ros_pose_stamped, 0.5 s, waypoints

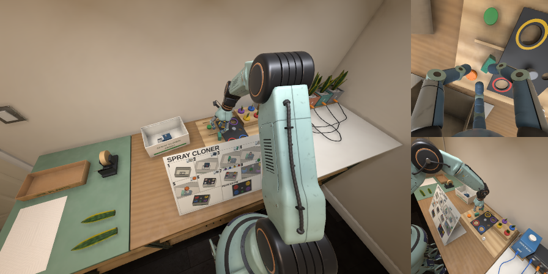R 561 -67 110, 5 20 -98, -23 -95 -21, 36, tips 0 -26 146, 22 13 146, -22 13 147. Base. Head -18 50. Camera 41 185 709, 61 -20 -77, -31 -95 0
pose: {position: {x: 0.5614, y: -0.0671, z: 0.1102}, orientation: {x: -0.988, y: 0.117, z: -0.012, w: 0.103}}
gripper: {position: 0.0356}
thumb: {thumb_x: 0.0000, thumb_y: -0.0258, thumb_z: 0.1460}
index: {index_x: 0.0225, index_y: 0.0128, index_z: 0.1463}
middle: {middle_x: -0.0223, middle_y: 0.0127, middle_z: 0.1465}
base: {forward: 0.0000, left: 0.0000, turn_left: 0.000}
head: {pan: -0.316, tilt: 0.873}

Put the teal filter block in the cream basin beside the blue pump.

pose: {position: {x: 0.5604, y: -0.0712, z: 0.0986}, orientation: {x: -0.988, y: 0.117, z: -0.014, w: 0.104}}
gripper: {position: 0.0387}
thumb: {thumb_x: 0.0000, thumb_y: -0.0288, thumb_z: 0.1469}
index: {index_x: 0.0251, index_y: 0.0143, index_z: 0.1463}
middle: {middle_x: -0.0249, middle_y: 0.0142, middle_z: 0.1465}
base: {forward: -0.0002, left: -0.0001, turn_left: 0.000}
head: {pan: -0.313, tilt: 0.872}
